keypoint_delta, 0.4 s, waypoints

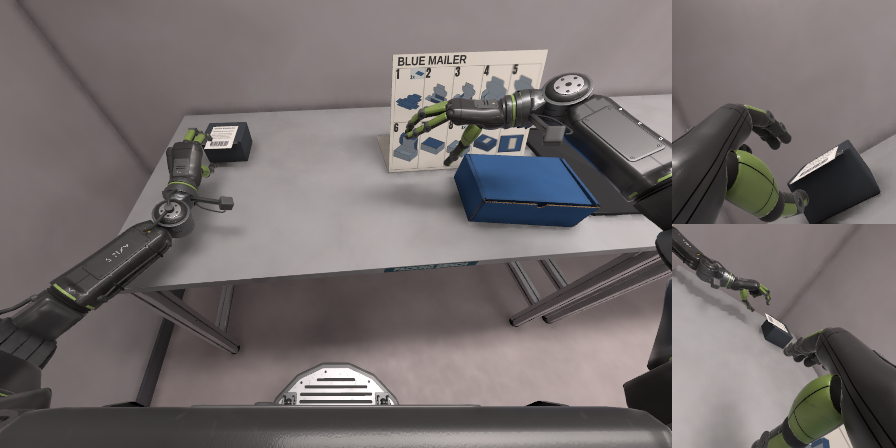R 206 321 462, -49 87 12, -84 -50 21, 96, tips 15 -10 123, 21 103 125, 4 104 125, -12 105 122, -28 103 103. L -335 394 541, -6 47 88, 3 88 -47, 55, tips 15 -14 125, 24 -83 125, 6 -84 125, -10 -40 67, -21 -39 60. Base. Head 0 52. Camera 1315, 0 79 61, 100 0 0

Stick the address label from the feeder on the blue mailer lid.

R500500500497498501504502499t500500500i500503499m500499500r500499500l500500500 L499515529498482508500517490t500492500i500511500m500513500r500500500l500500500 B500500500
